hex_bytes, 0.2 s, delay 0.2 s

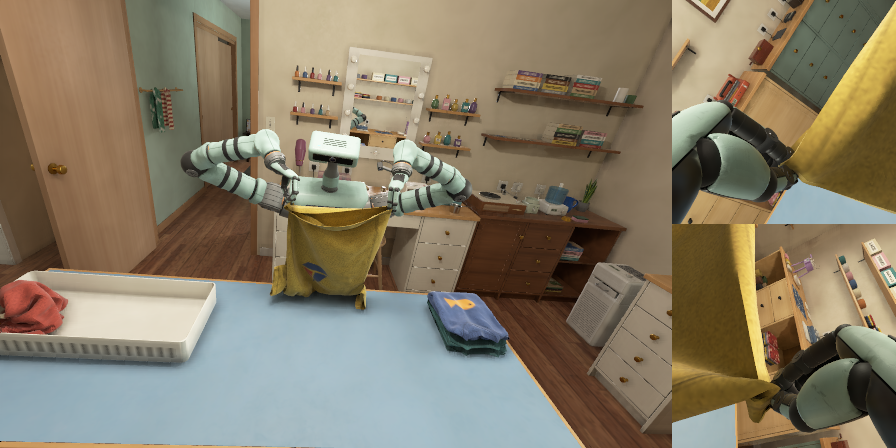R -108 322 860, 3 92 -39, 81 -25 -53, 0, tips 10 42 101, 17 47 105, 4 42 102. L 211 323 880, 1 98 -18, 26 17 95, 0, tips 10 -43 102, 18 -44 105, 3 -43 104. Base. Camera 1514, 5 41 91, 99 -11 0

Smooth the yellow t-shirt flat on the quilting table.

78C8619688158227FFFFF8008008008008008008008008007B172993A800800800FFF8097C17D47FD8337E680481B7F2800800800
